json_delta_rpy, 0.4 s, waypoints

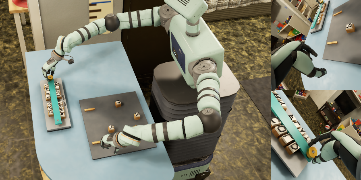R 743 -153 56, 1 0 -100, 98 22 1, 9, tips -4 24 104, 29 53 106, 6 37 59. L 556 379 105, 0 0 -100, -74 67 0, 27, tips 12 -12 104, 13 -67 105, 5 -36 62. Base. Camera 764 1157 1308, -25 -65 -72, -96 28 8

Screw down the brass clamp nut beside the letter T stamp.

{"right": {"position": {"x": -0.2, "y": 0.2, "z": 0.3}, "rotation": {"roll": 0.1, "pitch": 0.0, "yaw": -0.1}, "grip": 0.27, "thumb": {"thumb_x": 18.7, "thumb_y": -8.3, "thumb_z": 0.0}, "index": {"index_x": -17.0, "index_y": 8.2, "index_z": 0.1}, "middle": {"middle_x": 0.0, "middle_y": 0.0, "middle_z": 0.1}}, "left": {"position": {"x": -0.2, "y": 0.0, "z": 0.3}, "thumb": {"thumb_x": -0.1, "thumb_y": 0.3, "thumb_z": 0.0}, "index": {"index_x": 0.0, "index_y": -0.2, "index_z": 0.0}, "middle": {"middle_x": -0.4, "middle_y": -0.1, "middle_z": -0.2}}, "base": {"forward": -0.1, "left": 0.0, "turn_left": 0.0}}
